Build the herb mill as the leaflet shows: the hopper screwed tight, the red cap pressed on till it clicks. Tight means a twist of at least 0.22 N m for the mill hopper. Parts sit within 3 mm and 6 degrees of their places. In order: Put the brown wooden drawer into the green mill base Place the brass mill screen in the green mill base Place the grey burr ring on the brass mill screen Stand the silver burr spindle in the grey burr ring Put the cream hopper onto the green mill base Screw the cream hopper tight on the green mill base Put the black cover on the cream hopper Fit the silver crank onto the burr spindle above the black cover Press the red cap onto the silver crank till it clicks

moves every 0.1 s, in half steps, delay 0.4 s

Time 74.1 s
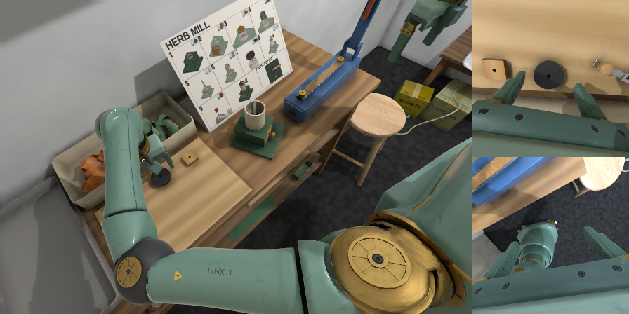C560 R601602383498600500588502548110e673557379 L432648325500600500415500447084e459597258

L504530503
L503530501
L503522501
L502514499
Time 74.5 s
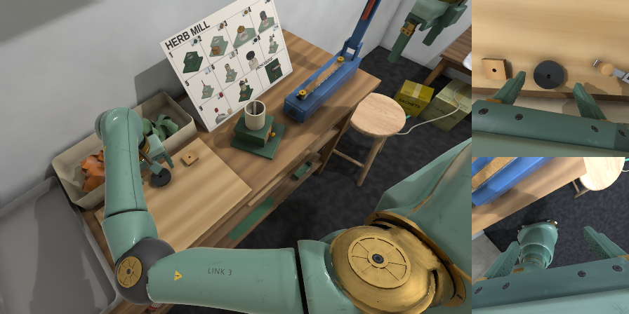C560 R601602383498600500588502548110e673557379 L432651325500600500415500447074e459598259

L500506500
hold
hold
L502498499500500500460
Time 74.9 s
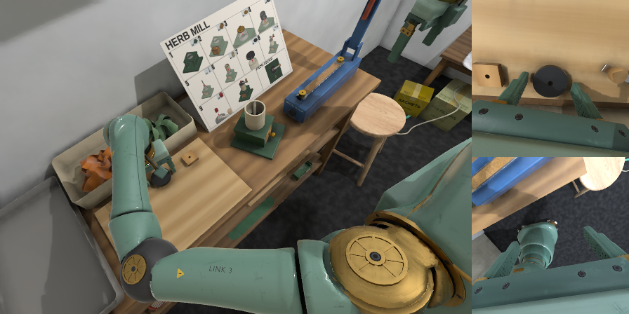C560 R601602383499600500588502548110e673557379 L433656325500600500415500447074e459600259

L502500499500500500460
L500500500500500500460
L500500500500500500490
L500500500500500500490
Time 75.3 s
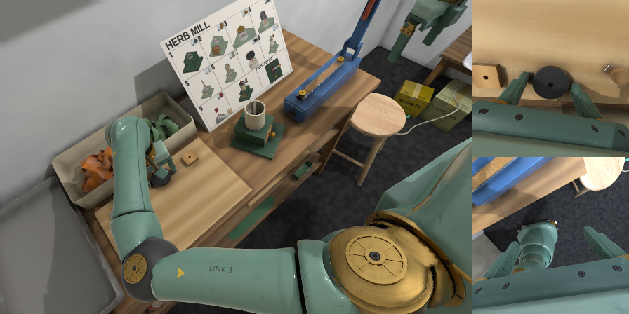C560 R601602383499600500588502548110e673557379 L433656325500600500415500447072e459601259

L500500500500500500490
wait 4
L504478500
L511456503
L532444516
L555442529500500500500
